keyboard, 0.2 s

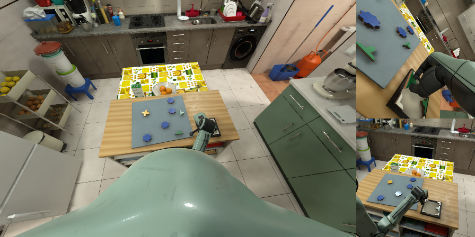R 160 772 440, 24 97 8, -26 -2 97, 5, tips 19 38 148, 22 71 150, 8 54 76, -13 51 67. Camera 847, 0 84 54, 100 0 0

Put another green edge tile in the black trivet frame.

> d18 f9 w5 e5 x5
